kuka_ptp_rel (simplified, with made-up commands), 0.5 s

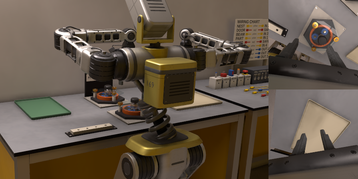R joints 84 90 -69 120 -82 104 -97, 318 -394 1021, 0 0 -100, 79 61 0, 40. L joints 102 9 -84 112 103 -93 -57, 291 -34 1028, 1 0 -100, 33 -94 0, 80. Torso joints 402. Base. Camera -1112 825 1409, 82 -52 -25, -53 -85 4

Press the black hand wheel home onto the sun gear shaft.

R: PTP_REL {A1 -0.06, A2 -0.01, A3 -0.05, A4 0.05, A5 -0.06, A6 -0.09, A7 0.05}
L: PTP_REL {A1 1.60, A2 3.58, A3 2.54, A4 1.94, A5 2.93, A6 -2.12, A7 -0.86}
